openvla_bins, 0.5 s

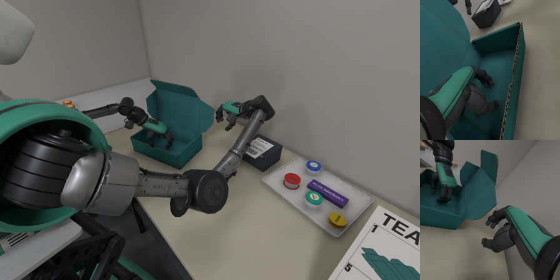R 55 -65 868, -22 56 80, -52 -76 39, 33, tips 15 23 125, 24 71 126, 6 71 125, -10 40 66, -22 39 59. L -211 29 947, 2 82 57, -99 10 -12, 38, tips 14 -18 123, 23 -70 124, 6 -72 124, -10 -40 59, -21 -40 53. Base. Camera 576, -2 -82 -57

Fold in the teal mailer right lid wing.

105 127 129 129 128 131 88 128 128 128 128 128 128 128 128 128 128 128 128 128 128 128 128 128 128 128 128 128 107 128 130 128 129 127 128 128 127 128 128 128 131 128 128 131 128 128 128
